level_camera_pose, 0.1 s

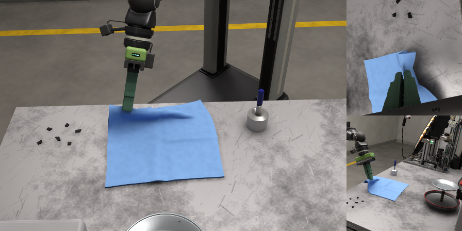R -136 683 777, -20 84 -51, -11 50 86, 3. Camera 756, -2 68 73, 100 4 0
R466671444480584449489550586003

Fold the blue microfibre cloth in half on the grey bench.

R466668429478580444487554583000
